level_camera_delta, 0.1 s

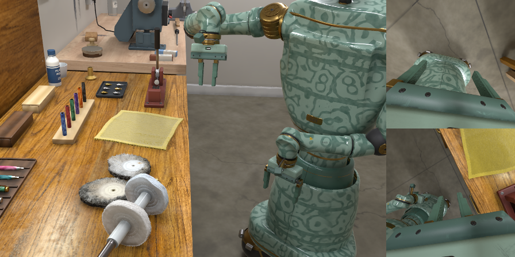R 67 414 1168, -1 95 -31, -97 6 23, 31. L 351 790 1100, 0 100 0, -73 0 69, 110. Camera 1343, 2 45 89, 100 -5 0

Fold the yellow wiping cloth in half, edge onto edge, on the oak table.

R500500500500500500500 L500520500
